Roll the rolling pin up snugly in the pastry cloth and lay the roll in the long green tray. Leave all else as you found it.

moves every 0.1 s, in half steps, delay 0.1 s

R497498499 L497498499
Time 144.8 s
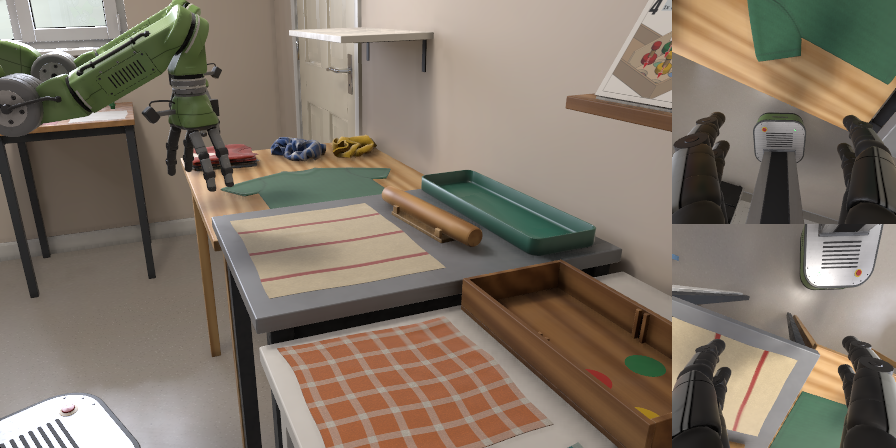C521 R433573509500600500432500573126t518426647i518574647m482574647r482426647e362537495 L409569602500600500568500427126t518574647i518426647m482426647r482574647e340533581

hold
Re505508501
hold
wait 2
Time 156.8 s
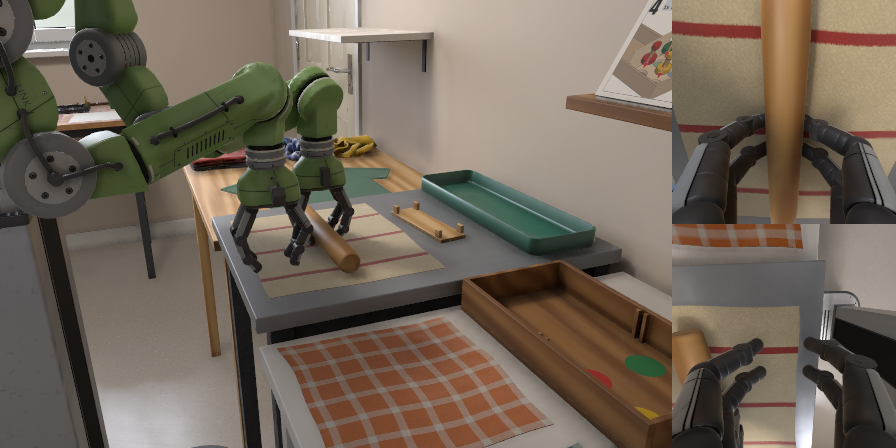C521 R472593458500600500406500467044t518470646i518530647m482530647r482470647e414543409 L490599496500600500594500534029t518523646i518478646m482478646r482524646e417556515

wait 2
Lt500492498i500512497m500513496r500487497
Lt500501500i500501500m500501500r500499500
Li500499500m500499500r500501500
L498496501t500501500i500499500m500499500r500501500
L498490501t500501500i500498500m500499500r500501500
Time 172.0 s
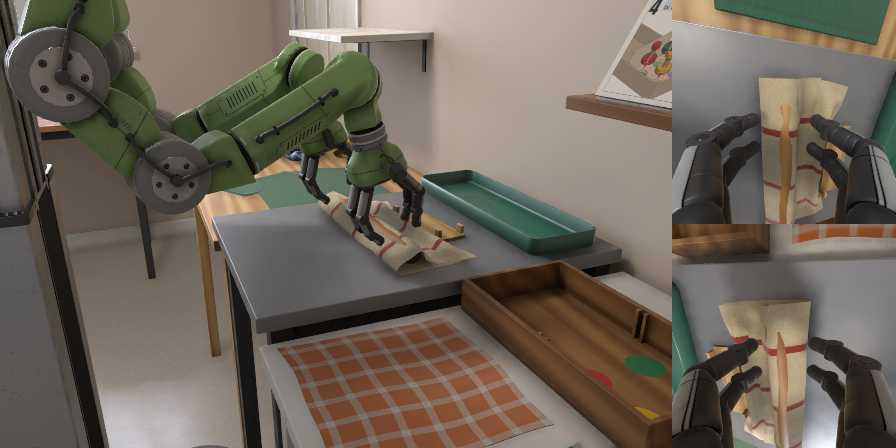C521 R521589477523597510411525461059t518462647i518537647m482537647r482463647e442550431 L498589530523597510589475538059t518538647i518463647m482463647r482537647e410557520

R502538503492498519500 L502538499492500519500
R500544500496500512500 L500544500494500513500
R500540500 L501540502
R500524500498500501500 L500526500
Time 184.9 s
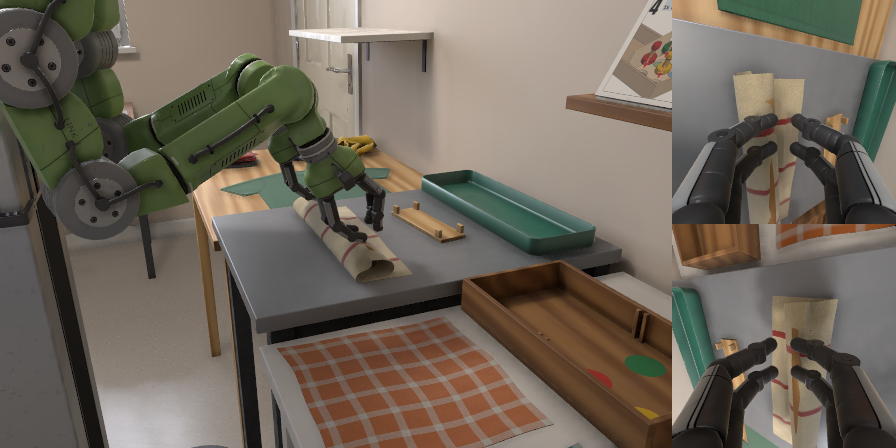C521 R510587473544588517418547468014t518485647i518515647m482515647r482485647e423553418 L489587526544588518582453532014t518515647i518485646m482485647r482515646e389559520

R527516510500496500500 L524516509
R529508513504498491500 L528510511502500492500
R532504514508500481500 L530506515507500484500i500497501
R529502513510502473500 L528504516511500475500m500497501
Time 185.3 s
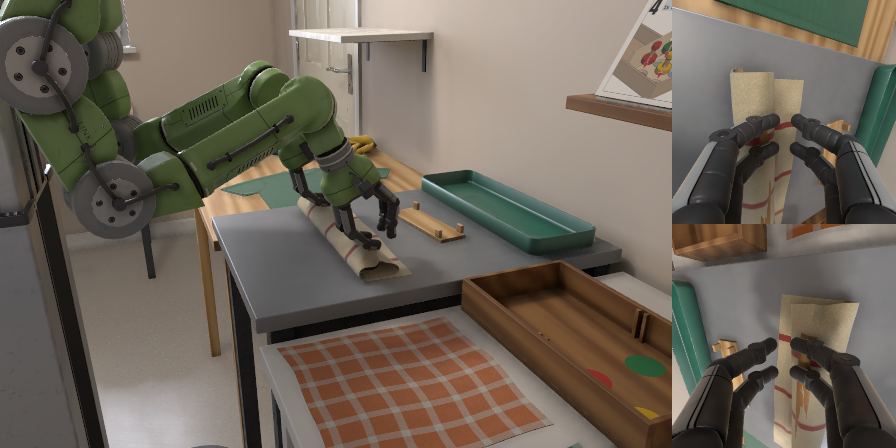C521 R516591475544588519419548466013t518485647i518515647m482513646r482485647e426555421 L494591528544588519581452534011t518515647i518488646m482487646r482515646e393559520

R528504511513500467500m500503501 L528504516514500466500i500496501m500496501
R529506513515500463500m500505502 L530504515515500463500i500496501
R529506513516500465500i500503500m500507502 L529502513514500466500m500495502
R535506516511500475500i500504501 L534506514511500475500i500495502m500494502
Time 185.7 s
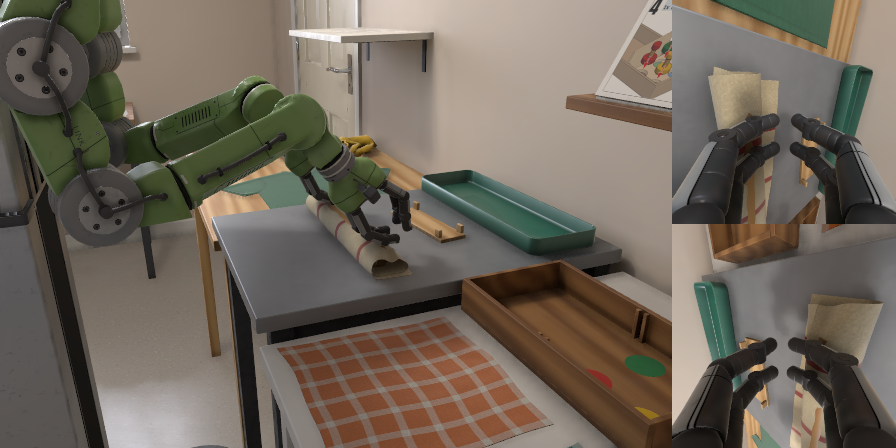C521 R523590478561575526431566471011t518485647i518513646m482511645r482485647e423556418 L500590531561575526569434530012t518515647i518487646m482488646r482515646e388560521

R541504518506500487500i500502501m500507502 L539508519506500487500
R539500519503500493500 L539502519503500493500i500495502m500496501
R532492514501500497500i500499500 L533494515502500499500
R512484504497500507500 L511486507497500507500m500498500
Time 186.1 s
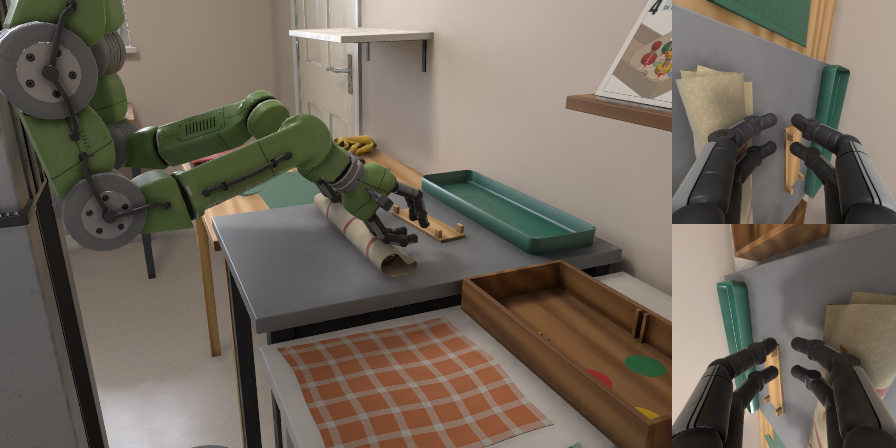C521 R531590482569566529439575474015t518485647i518516647m482517647r482485647e424558420 L508590534569566530561425526015t518515647i518484647m482483647r482515646e390561520

R490478494492500519500m500498499 L491478496491500517500i500500499m500501499
R469482488489500528500m500497499 L471482487489500528500i500502499m500502499
R461486486486500534500m500497499 L462486483486500534500i500503499m500503500
R459492482485500537500 L459492482485500537500m500502500
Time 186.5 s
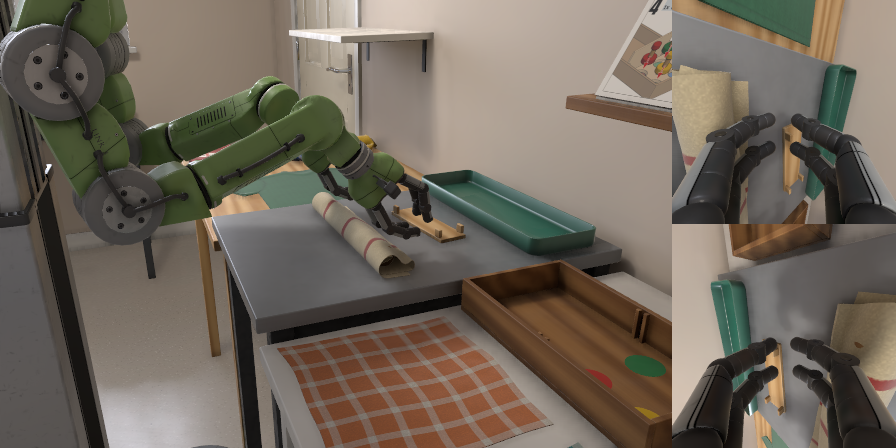C521 R530587481561575526431567471014t518485647i518515647m482517647r482485647e429557423 L508588534561575526569434530016t518515647i518483647m482483647r482515646e395561520

R463494485486500534500 L463494485486500534500
R476496491490500522500m500499500 L477496488490500522500
R489496497494500510500
hold
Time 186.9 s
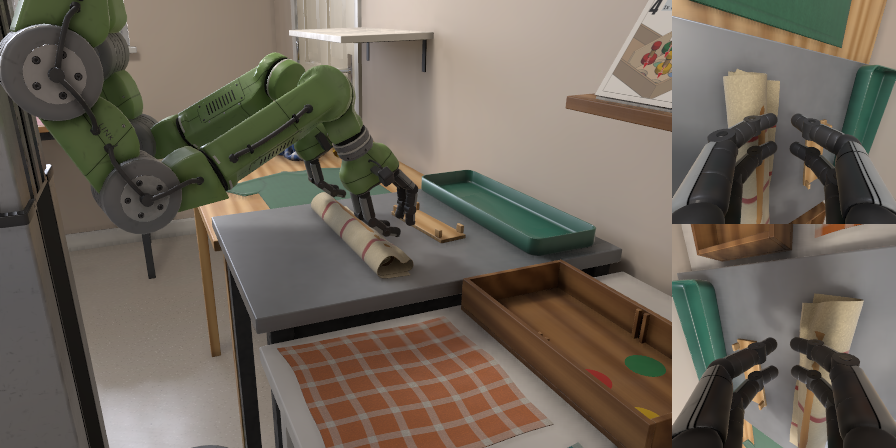C521 R523587478544588519419548466014t518485647i518515647m482516647r482485647e434555426 L501587531544588518581453535014t518515647i518485647m482485647r482515646e401559519

hold
hold
hold
R490512494501504497500 L495510496502504499500
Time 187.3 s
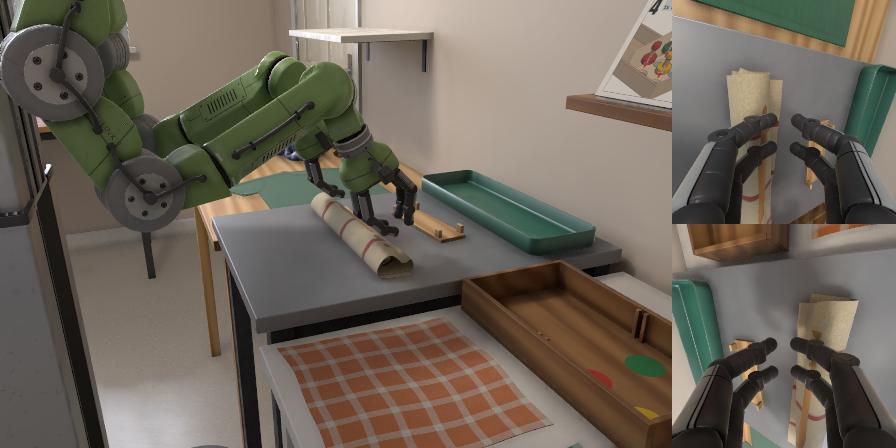C521 R522587478543589518418546465014t518485647i518515647m482515647r482485647e434554427 L500587531543589518581454535014t518515647i518485647m482485647r482515646e402559519

R484524489502506496500 L494522494502508496500
R493524492502504496500 L503522498
R514514503502502496500 L516514504501502497500
R529508510504500488500 L529506510503500489500
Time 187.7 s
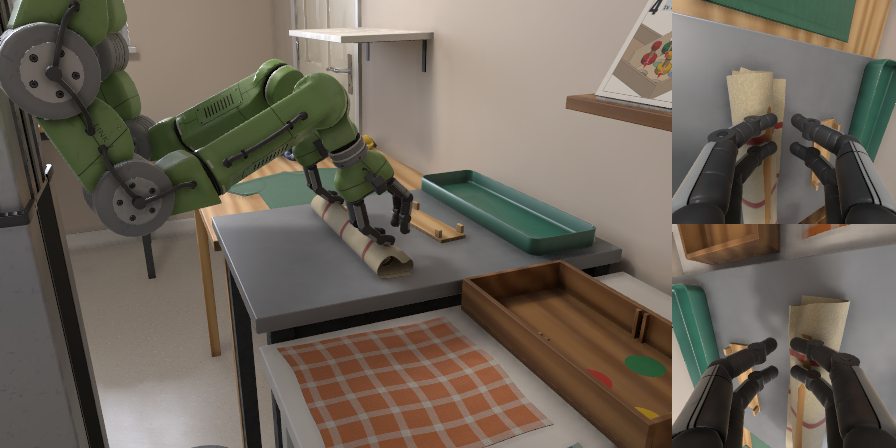C521 R521590477545588518418548468013t518485647i518515647m482514647r482485647e431555424 L500590530544588518582452532014t518515647i518485647m482485647r482515646e400560519

R536506513507500480500i500501500 L537504515508500479500
R533506513510500471500m500503501 L534502514512500469500
R531500512513500464500 L529500513513500464500
R528500511515500463500i500502500m500505501 L528500511513500464500i500497501m500497501
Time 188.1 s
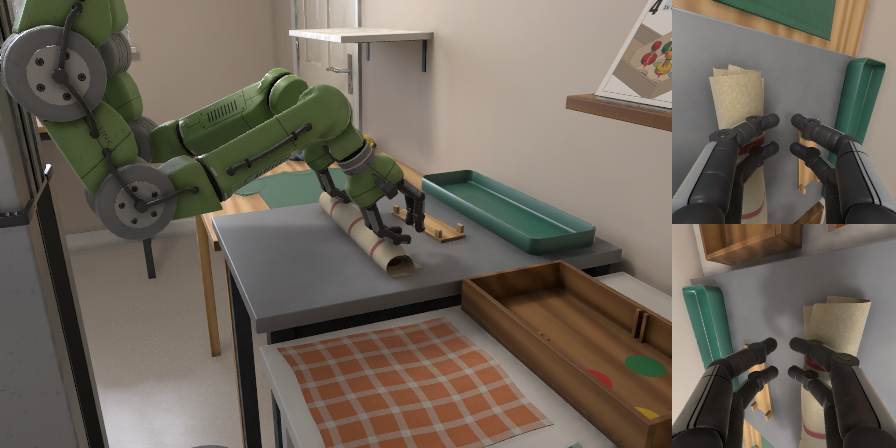C521 R529591479555581521425559471012t518485647i518514646m482512646r482485647e431557424 L508590533555581522575441529012t518515647i518487646m482487646r482515646e399561519

R532502514514500466500m500505501 L531500512513502467500
R537506515509500476500m500505501 L539502514509502476500m500497500
R543506517m500505501 L543504517i500498500
R547508516m500503501 L546506519m500499500
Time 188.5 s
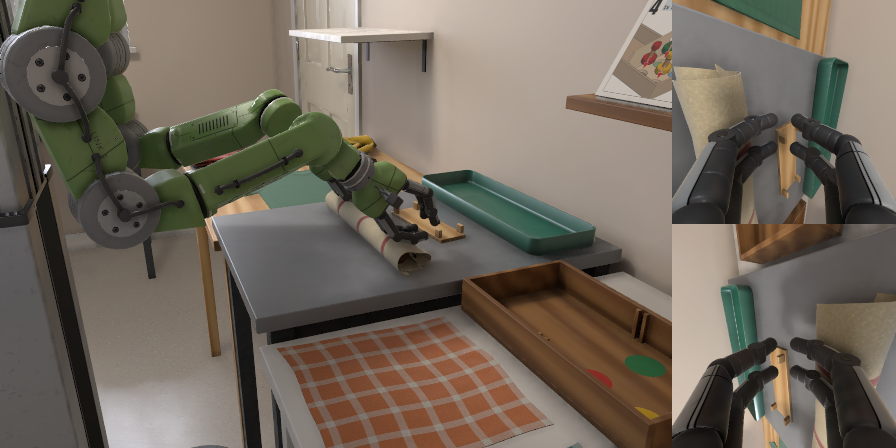C521 R536590482571565528439576477013t518485647i518515646m482515646r482485647e428558422 L515590536571565527561424523014t518515647i518485647m482485647r482515646e395561520

R544506515 L543506517
R528494511499500503500 L528492511499500503500
R508476505497500507500i500499500m500501500 L509474504497500507500i500501500
R484472493492500519500m500499499 L483472494494500517500i500501500m500501500
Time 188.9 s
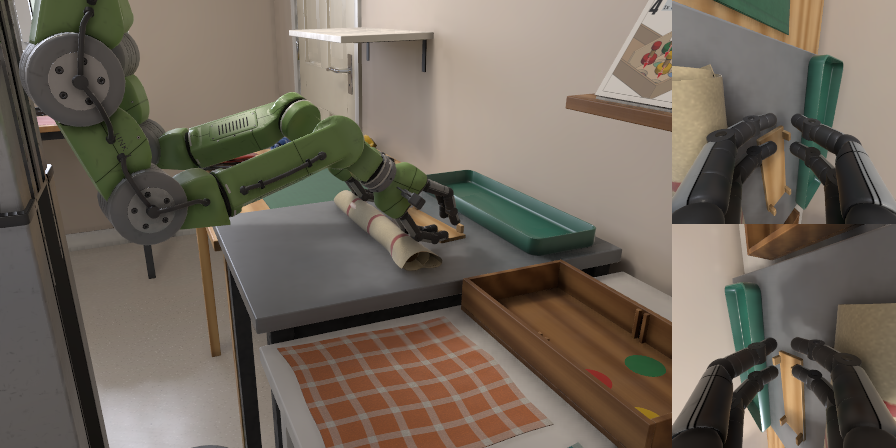C521 R544591486571565528439576477014t518485647i518516646m482517647r482485647e435559427 L524590539571565527561424523015t518515647i518484647m482484647r482515646e403562520

R464480487489500528500m500498499 L464482487490500529500
R457486483487500536500 L457488483487500536500
R457492483486500539500 L457490483486500539500
R459492485484500540500 L457492483484500540500
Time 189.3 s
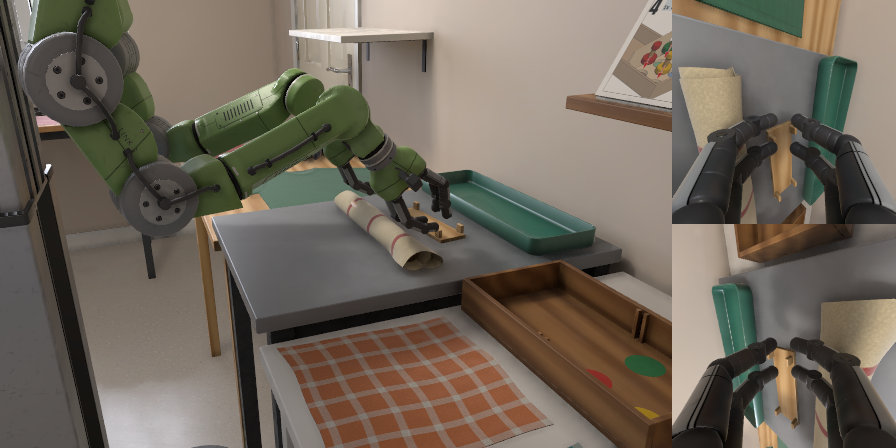C521 R540587484561575524430566473013t518485647i518515646m482516647r482485647e439557429 L519587537561576523571435527014t518515647i518485647m482485647r482515646e408560520

R459492485485500537500 L460492484485500537500e544490504
R472492491491500524500 L473492490491500524500e533496504
L488496496
hold
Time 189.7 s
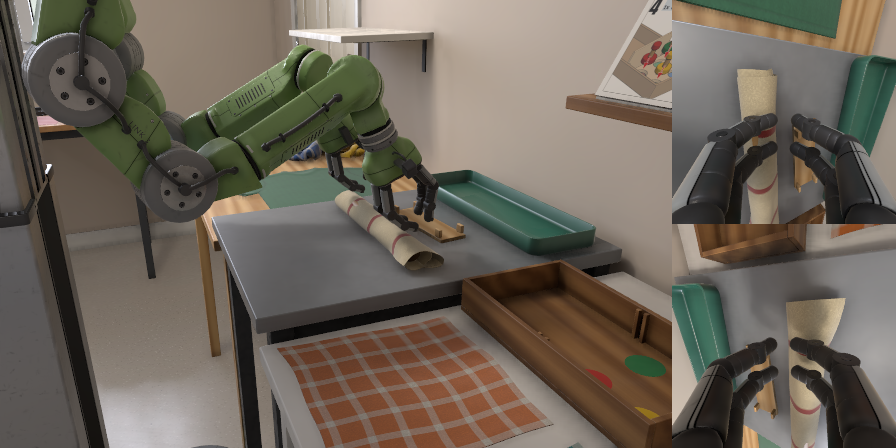C521 R531586481539591515415542467013t518485647i518515646m482516646r482485647e444554432 L510585534539591515585458532014t518515647i518485647m482485647r482515646e415559520

hold
R496500498496500509500t500497499i500503500m500502500r500498500 L496500498496498509500t500502500i500498500m500497500r500502501
R493504500492500519500t500492499i500508500m500507500r500492500 L492504498492498519500t500508500i500492500m500492500r500508501
R493506500491500524500t500487500i500513500m500513500r500487500 L492506498491500524500t500513500i500487500m500487500r500513500
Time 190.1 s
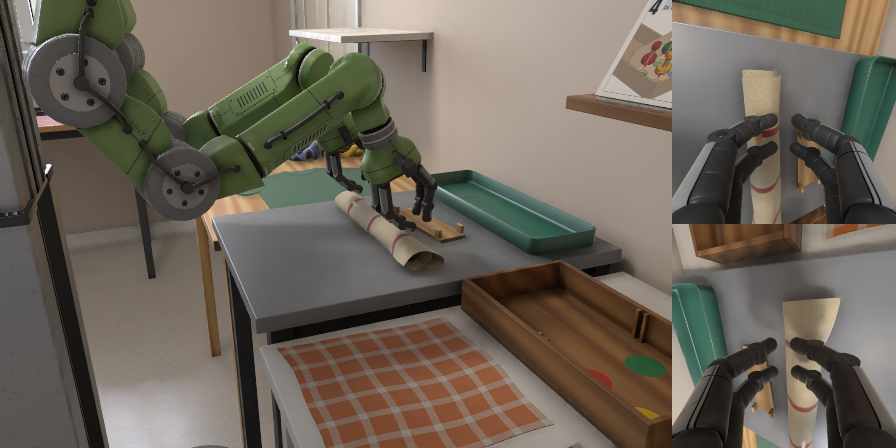C521 R530586480536592514414539467014t518485647i518515646m482516646r482485647e445553433 L509586534536592514586461533015t518516647i518485647m482485647r482515646e416558520

R493508500491500524500t500484500i500517500m500516500r500483500 L493506500491500524500t500516500i500483500m500483500r500517500
R493508500490500522500t500483500i500518500m500518500r500482500 L493508500490500522500t500517500i500482500m500482500r500518500
R492514498490500522500t500487500i500514500m500514500r500486500 L492514498492498521500t500513500i500486500m500486500r500514500
R493528500490500522500 L493530500493500523500
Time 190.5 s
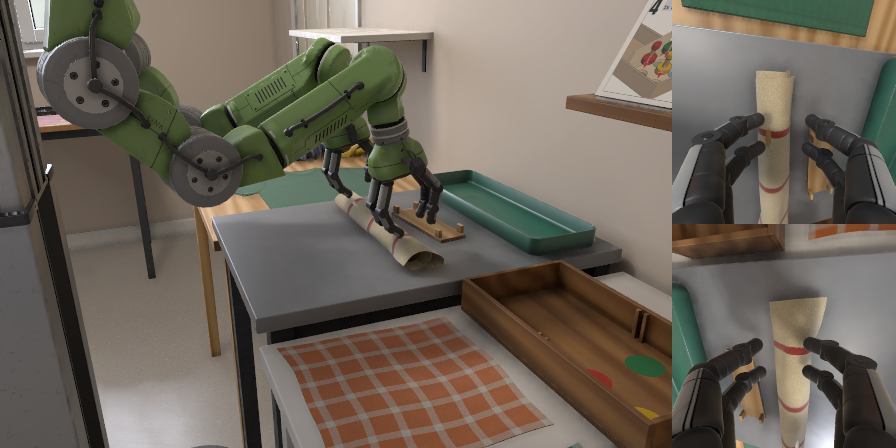C521 R529588480521598508409522465050t518467647i518532647m482532647r482468647e452550437 L508587533520598508591478535050t518534647i518467647m482468647r482533647e424556522

R497542499492500521500 L497542499492500521500
R500546500495500515500 L500546500495500515500
R502540499 L501540502497500507500
R500524500 L499524498
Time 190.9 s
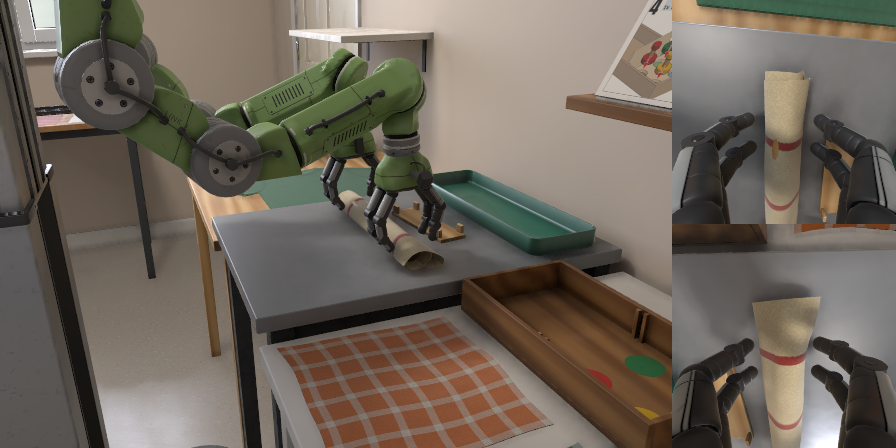C521 R528596480506600502407507464065t518459647i518540647m482540647r482460647e458548440 L507595533506600503593493536065t518541647i518459647m482460647r482540647e429554523

L497508499
hold
R497498499500500500500
hold
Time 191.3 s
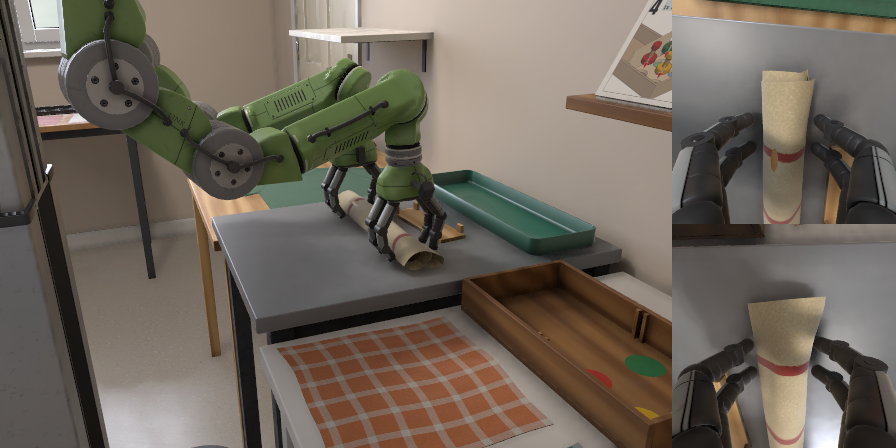C521 R528599480506600502407506464065t518459647i518540647m482541647r482460647e458549440 L507599533505600502593494536065t518541647i518459647m482460647r482541647e429555523

Rt500503500i500497500m500497500r500503500 Lt500497500i500503500m500503500r500497500
Rt500505500i500495500m500495500r500505500 Lt500495500i500505500m500505500r500495500
Rt500505500i500495500m500495500r500505500
Rt500505500i500495500m500495500r500505500 Lt500494500i500505500m500505500r500495500
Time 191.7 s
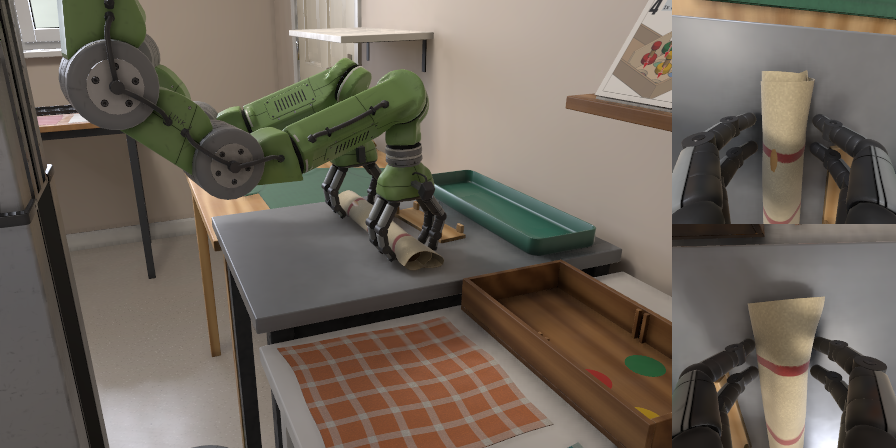C521 R528599480506600502407506464060t518462647i518538647m482538647r482462647e458549440 L507599533506600502593494536061t518538647i518461647m482462647r482538647e429555523

Rt500505500i500495500m500495500r500505500 Lt500495500i500505500m500505500r500495500
Rt500505500i500495500m500495500r500505500 Lt500494500i500505500m500505500r500495500
Rt500505500i500495500m500495500r500505500 Lt500494500i500505500m500505500r500494500
Rt500505500i500495500m500495500r500505500 Lt500494500i500505500m500505500r500494500
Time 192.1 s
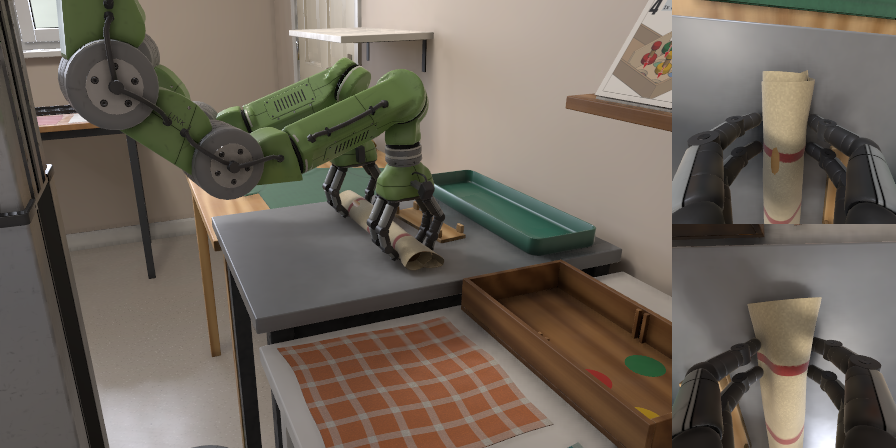C521 R528599480506600502407506464049t518468647i518533647m482533647r482467647e458549440 L507599533506600502593494536049t518532647i518467647m482467647r482533647e429555523

Rt500505500i500495500m500495500r500505500 Lt500494500i500506500m500506500r500494500
Rt500505500i500495500m500495500r500505500 Lt500494500i500506500m500506500r500494500
Rt500505500i500495500m500495500r500505500 Lt500493500i500506500m500506500r500494500
Rt500505500i500495500m500495500r500505500 Lt500493499i500506499m500506499r500494499
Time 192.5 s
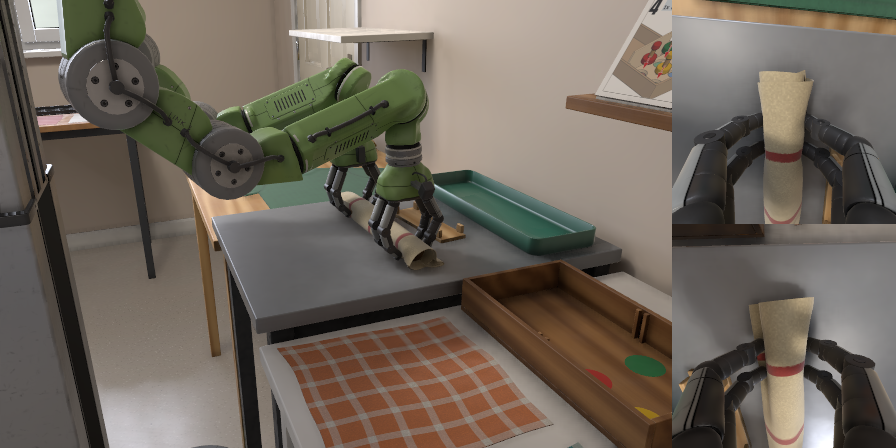C521 R528599480506600502407506464037t518474647i518527647m482528647r482473647e458549440 L507599533506600502593494536036t518525648i518473647m482472647r482526647e429555523

Rt500506500i500494500m500494500r500506500 Lt500497499i500507499m500507499r500493499
Rt500501499r500507499 L497500499i500503499m500503499
Ri500493499m500497499r500507499 Lt500495499r500497499
Ri500497499r500505499 Lt500488496i500513496m500513496r500487496
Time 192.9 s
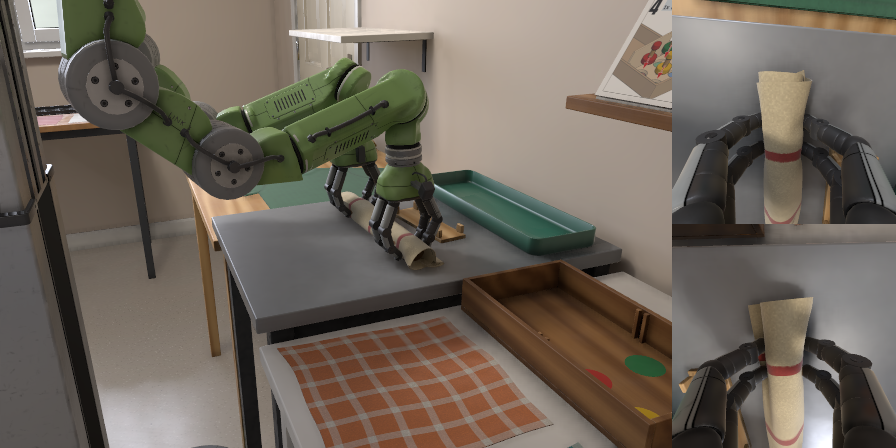C521 R528599480506600502407506464035t518475648i518527648m482528648r482474648e458549440 L507599533506600502593494536036t518525648i518473648m482472648r482525647e429555523

Rt500509498i500489497m500489497r500511497 Lt500482494i500523492m500523492r500478492
Rt500515496i500480493m500480494r500521493 Lt500479492i500529489m500529489r500473489
Rt500521493i500471489m500471489r500529488
R497498499
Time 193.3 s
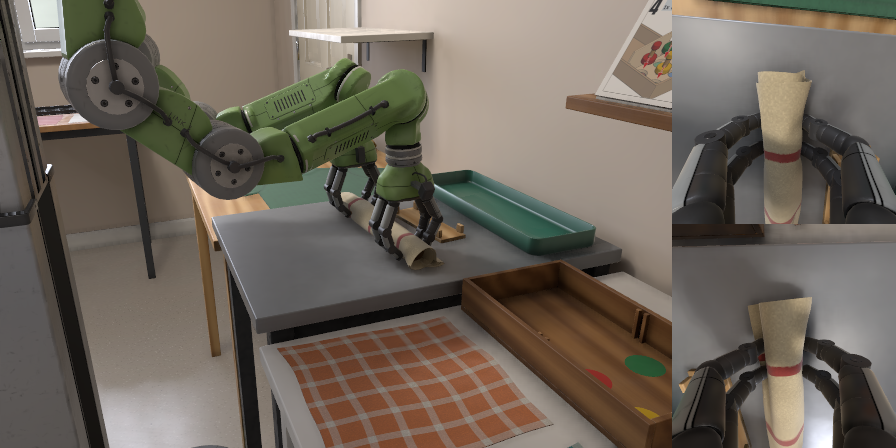C521 R528599480506600502407506464034t518476647i518526647m482527647r482475648e458549440 L507599533506600502593494536034t518523647i518473647m482472647r482524647e429555523

hold
hold
hold
hold
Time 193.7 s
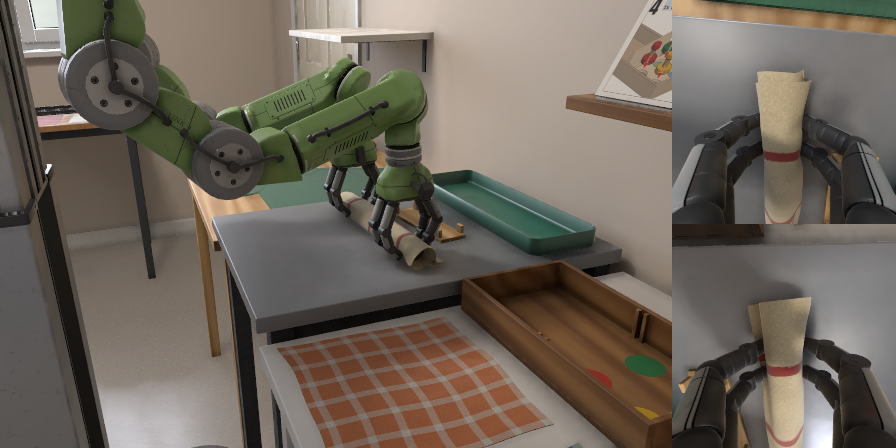C521 R528599480506600502407506464034t519476647i518526647m482527647r482475647e458549440 L507599533506600502593494536035t518523647i518472647m482472647r482524647e429555523

hold
hold
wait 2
R500472500502500496500 L500474500502500496500
R504448502504500491500 L504450502504500491500
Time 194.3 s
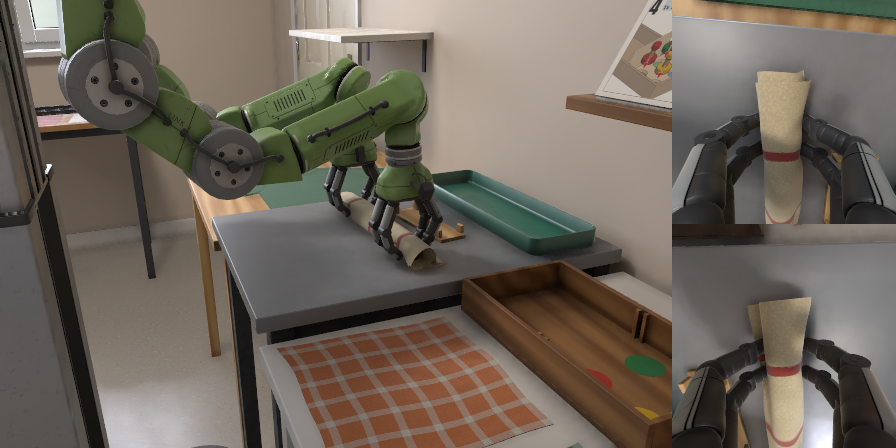C521 R528599480506600502407506464033t519476647i518525647m482526647r482475647e458549440 L507599533506600502593494536035t518523647i518472647m482472647r482524647e429555523

R512436504504500488500 L513436506504500488500
R520440509504500488500 L522440510506500490500
R541448518503500489500 L542450519506500490500
R559460525504502491500 L563460528504500491500
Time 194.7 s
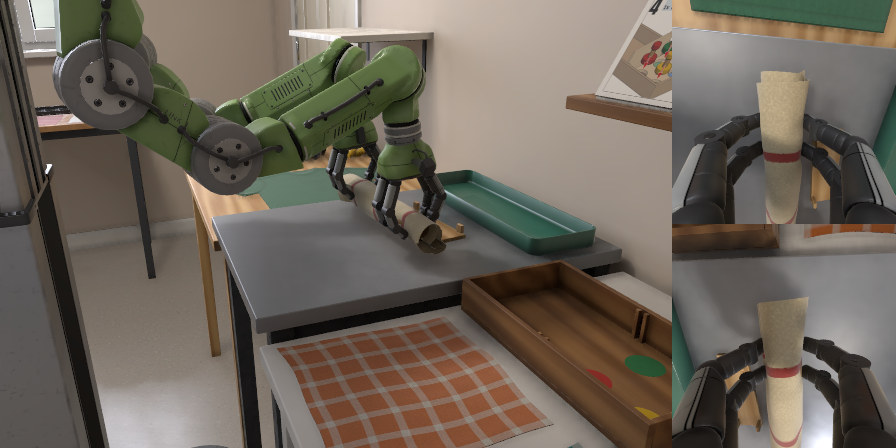C521 R531588481513599505408514464033t519476647i518525647m482526647r482475647e458547441 L510588535513599505592486536035t518523647i518472647m482472647r482524647e430553523

R579468534506502490500 L583468537503502489500
R589476540504502488500 L593474542504502488500
R595478541505502485500 L597480542505502485500
R595482539507502484500 L599484541507500484500
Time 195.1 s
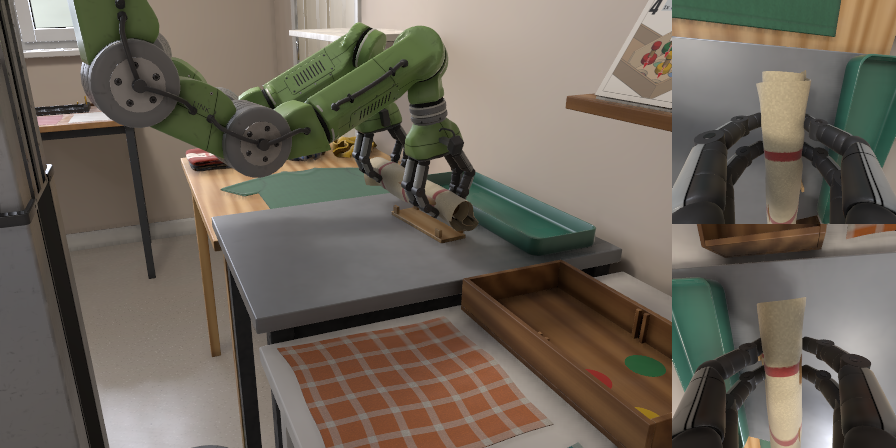C521 R546581488520598507408521466033t519476647i518525647m482526647r482475647e469542447 L526581542520598507592479534035t518523647i518472647m482472647r482524647e443548526

R596490536507500484500 L598488539506500483500
R599494536508500481500 L600492538508500481500
R598500535508500479500 L599500536507500480500
R595506534508500479500 L596504536507500480500
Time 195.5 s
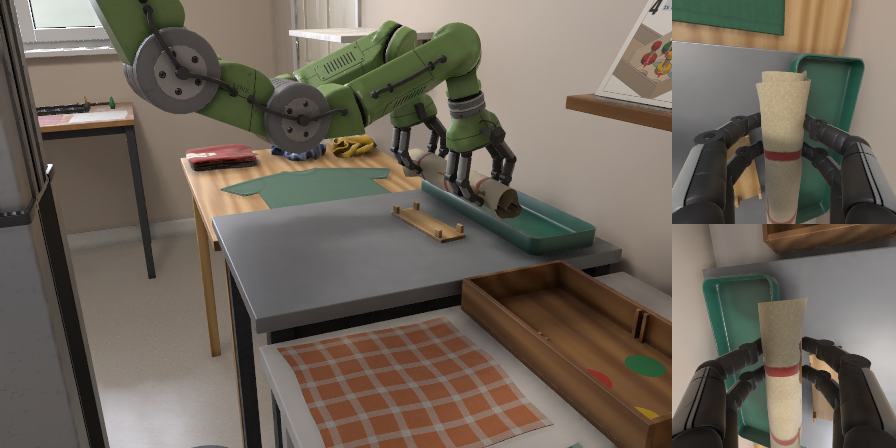C521 R567579496530595510411531468033t519476647i518525647m482526647r482475647e482535453 L548580550530595511589468532035t518523647i518472647m482472647r482524646e455540530

R588510531507500480500 L588508534507500480500
R583512530507500480500 L581510531507498480500
R575518525508500479500 L575516528507498480500
R567518523508500481500 L568516524508500481500
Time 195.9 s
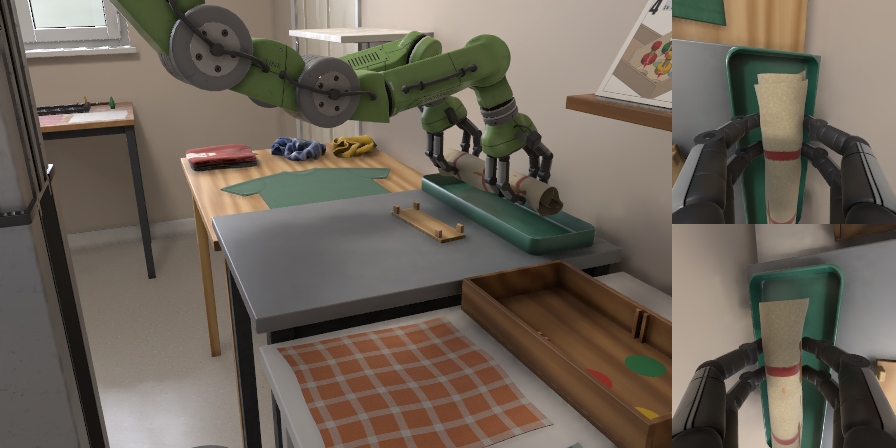C521 R587582504542590514416544469033t519476647i518525647m482526646r482475647e492527458 L567582558542590515584456531035t518523647i518472647m482472647r482524646e465532532

R538512512504500488500 L539508514
R512500504503500493500 L512498504501498495500
hold
hold
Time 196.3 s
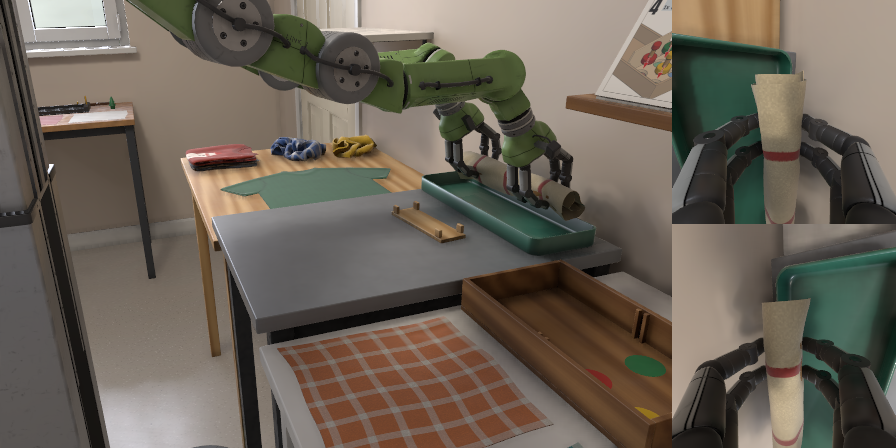C521 R597585507549586517419552471033t519476647i518525647m482526646r482475647e498521460 L577585561548586518581448529035t518523647i518472647m482471647r482524646e470526534

hold
hold
R495500496
hold
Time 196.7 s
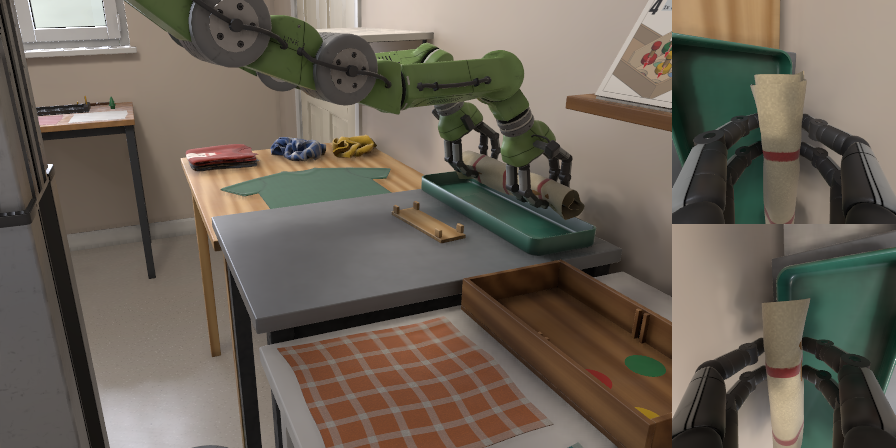C521 R597584507549585518420552471033t519476647i518525647m482526646r482475647e497521460 L577585561549585518580448529035t518523647i518472647m482471647r482524646e470526534

hold
hold
hold
hold
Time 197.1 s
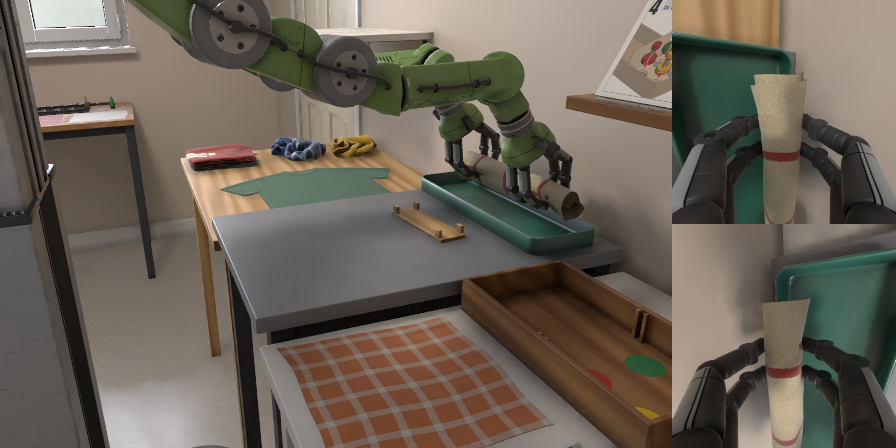C521 R597585507549585518420552471032t519476647i518525647m482526646r482475647e497522460 L577585561549585518580448529035t518523647i518472647m482471647r482523646e470526534

hold
hold
hold
hold
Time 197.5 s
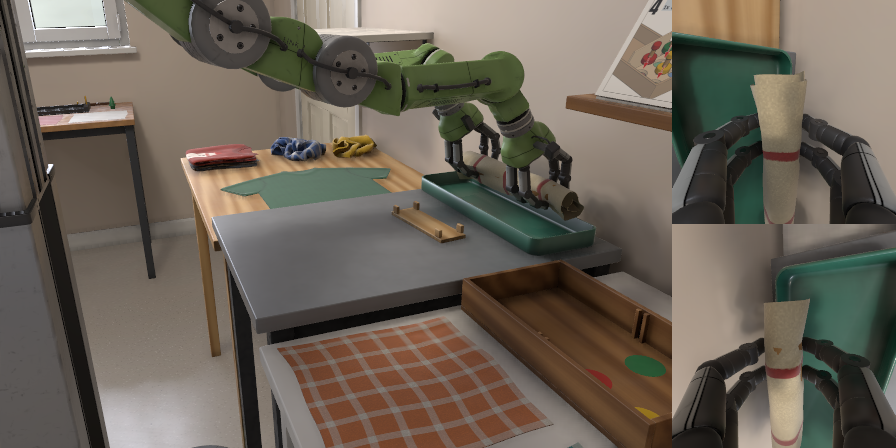C521 R597585507549585518420552471032t518476647i518524647m482527646r482475647e497522460 L577585561549585518580448529035t518523647i518472647m482471647r482523646e470526534

hold
hold
hold
hold
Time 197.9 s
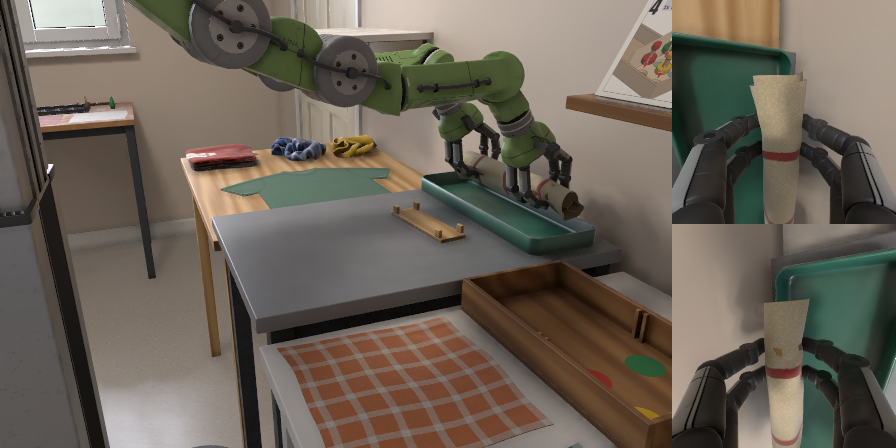C521 R597585507549585518420552471032t518476647i518524647m482527646r482475647e497522460 L577585561549585518580448529035t518523647i518472647m482471647r482523646e470526534

hold
hold
hold
hold
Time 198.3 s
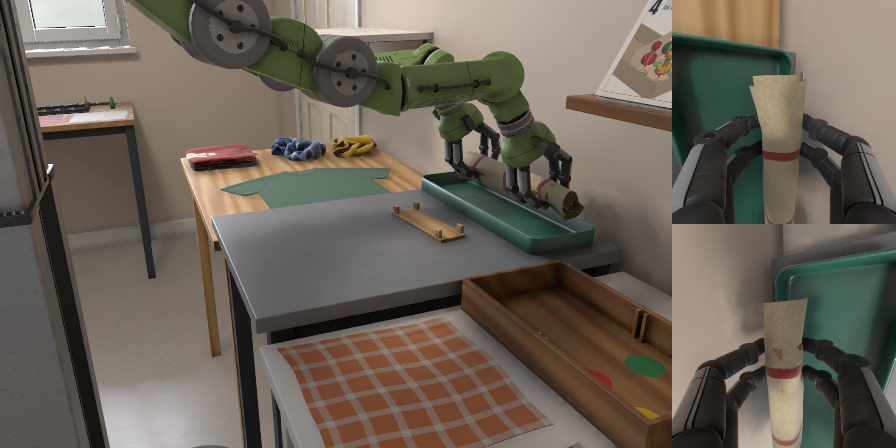C521 R597585507549585518420552471032t518477647i518524647m482527646r482475647e497522460 L577585561549585518580448529035t518523647i518472647m482471647r482523646e470526534

hold
hold
hold
hold
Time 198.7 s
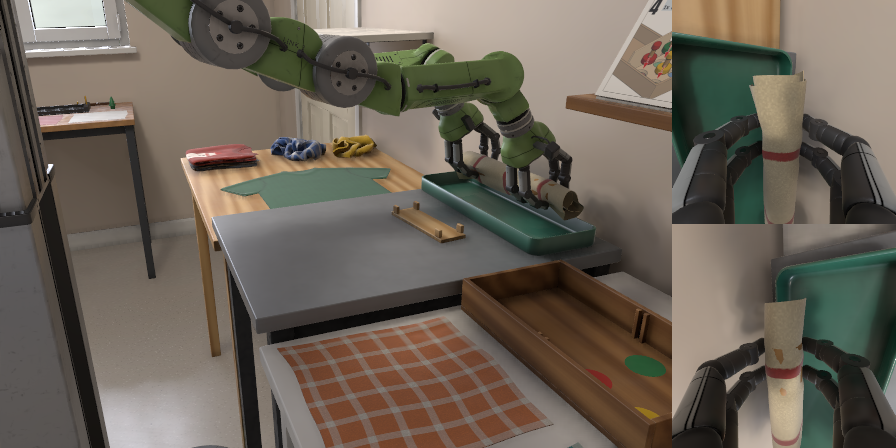C521 R597585507549585518420552471032t518477647i518524647m482527646r482475647e497522460 L577585561549585518580448530035t518523647i518472647m482471647r482523646e470526534

hold
hold
hold
hold
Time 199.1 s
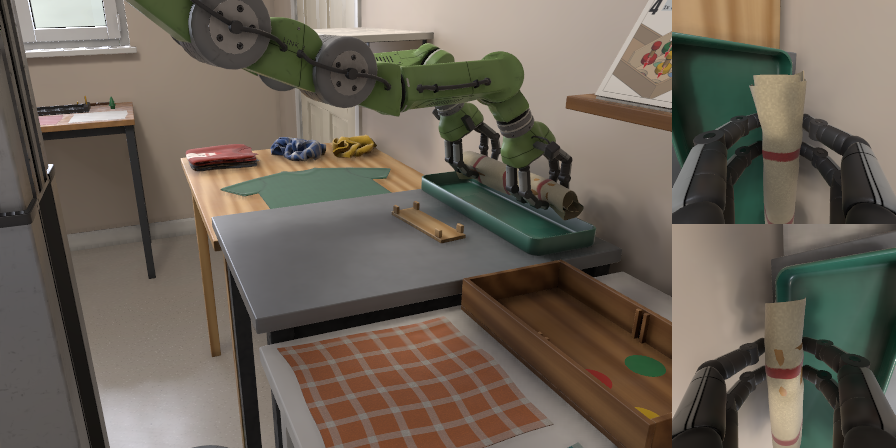C521 R597585507549585518420552471031t518477647i518524647m482527646r482476647e497522460 L577585561549585518580448530035t518523647i518472647m482471647r482523646e470526534

hold
hold
hold
hold
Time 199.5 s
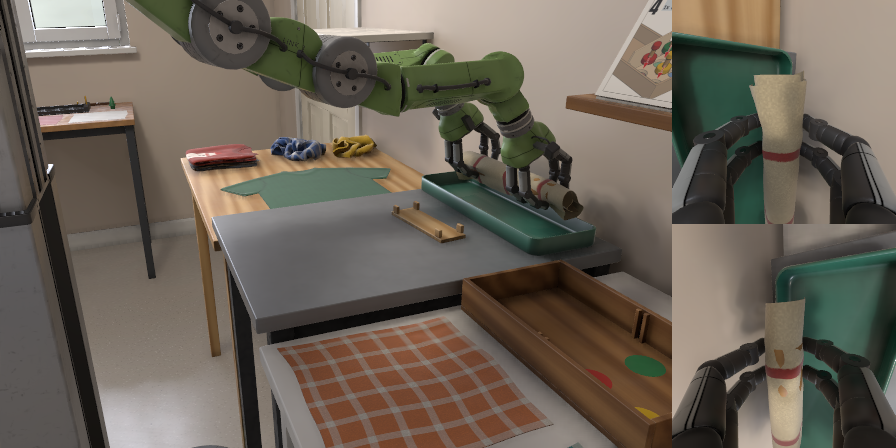C521 R597585507549585518420552471031t518477647i518524647m482527647r482476647e497522460 L577585561549585518580448530035t518523647i518472647m482471647r482523646e470526534

hold
hold
hold
hold
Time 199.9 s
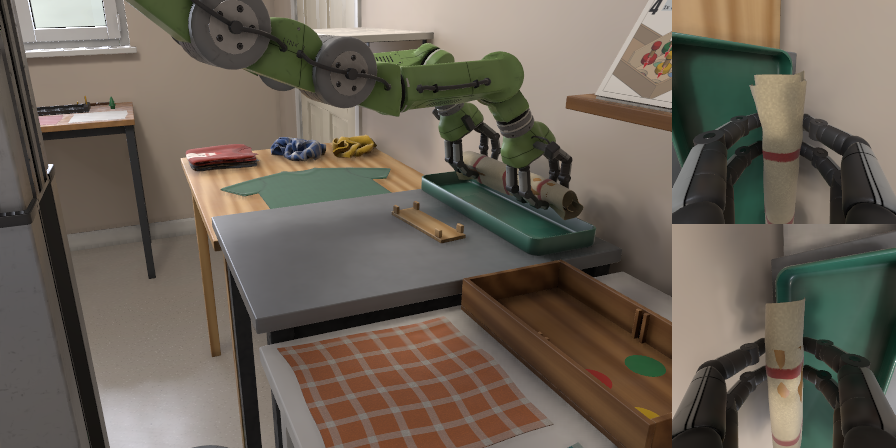C521 R597585507549585518420553471031t518478646i518525647m482527647r482476646e497522460 L577585561549585518580448530035t518523647i518472647m482471647r482523646e470526534

hold
hold
hold
hold
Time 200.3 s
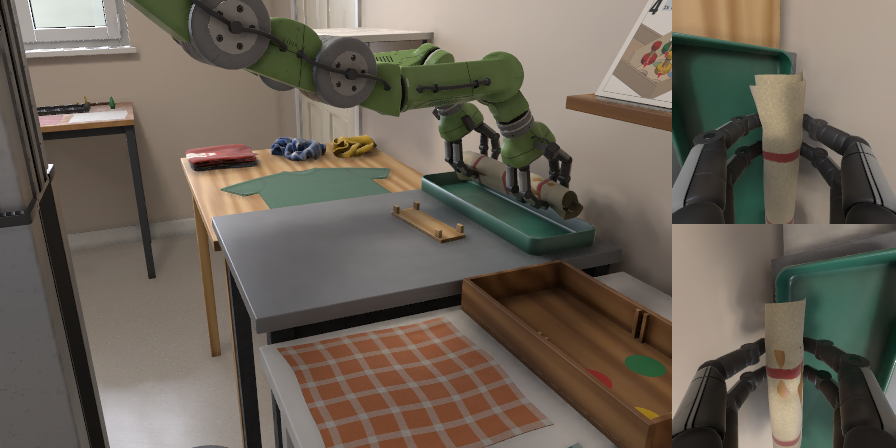C521 R597585507549585518420553471031t518478646i518524647m482527647r482476646e497522460 L577585561549585518580448530035t518523647i518472647m482471647r482523646e470526534

hold
hold
hold
hold
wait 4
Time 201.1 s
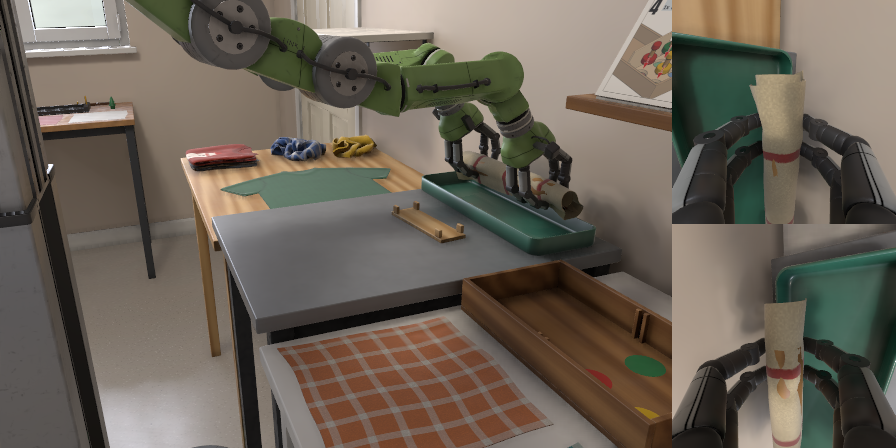C521 R597585507549585518420553471030t518478646i518525647m482527647r482477646e497522460 L577585561549585518580448530035t518523647i518472647m482471647r482523646e470526534

hold
hold
hold
hold
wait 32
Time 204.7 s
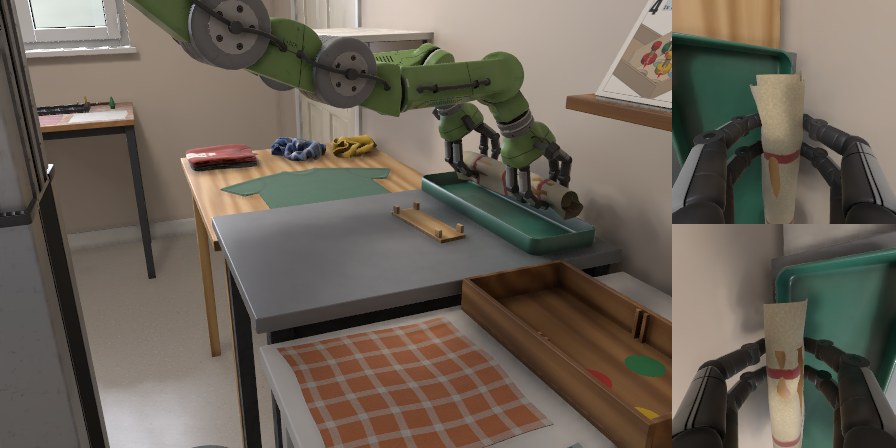C521 R597585507549585518420553471030t518479646i518524647m482527647r482477646e497522460 L577585561549585518580448530035t518523647i518472647m482471647r482523646e470526534

Rr500526490
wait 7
R491514493498500504500 L491512493500500500500
R487530489497500507500 L484528489498500504500
R481536488498500508500 L480534486497500507500
R478528490496500509500 L479526489498498508500
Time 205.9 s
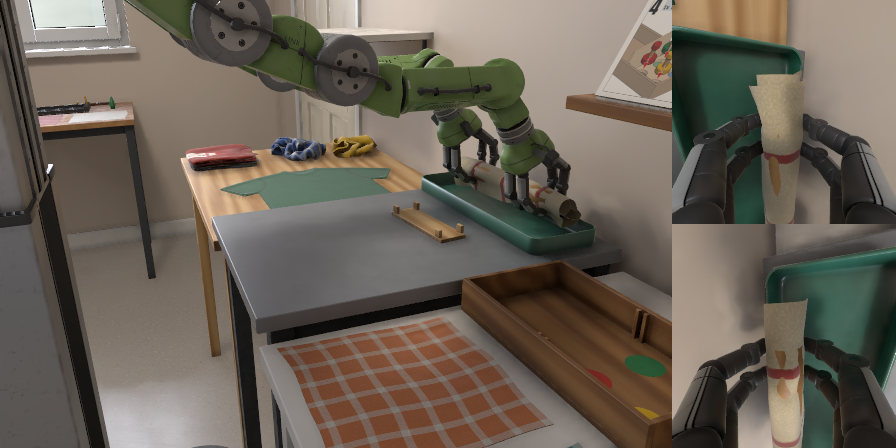C521 R595589506547587517419550470030t518479646i518525647m482527647r482477646e498522460 L576589560547587517581450530035t518523647i518472647m482471647r482523646e470526533

R476522491494500510500 L477522488496500509500
R473518490494500510500 L475518489494500510500
R472518491496502512500 L473518490494500510500
R474516492496502512500 L476516491496500509500
